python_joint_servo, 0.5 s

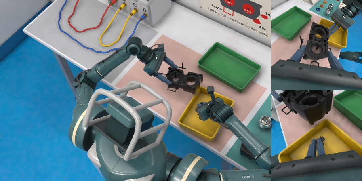R joints 68 52 -73 126 -109 53 11, 427 -58 46, 33 62 -71, 88 -47 0, 6. L joints 53 42 -34 110 92 -83 156, 460 103 127, 14 -71 -69, -98 -19 0, 73. Torso joints 258. Base. Camera -365 -492 1594, 39 39 -83, 54 -83 -14
right.servo_j([1.186, 0.915, -1.277, 2.196, -1.900, 0.921, 0.188])
right.gripper.move(0.006)
left.servo_j([0.932, 0.726, -0.590, 1.921, 1.610, -1.451, 2.718])
left.gripper.move(0.073)
torso.move(0.258)
base.move(0.000, 0.000, 0.000)

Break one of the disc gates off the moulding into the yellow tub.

right.servo_j([1.189, 0.915, -1.275, 2.197, -1.899, 0.923, 0.190])
right.gripper.move(0.020)
left.servo_j([0.930, 0.727, -0.588, 1.922, 1.612, -1.449, 2.717])
left.gripper.move(0.064)
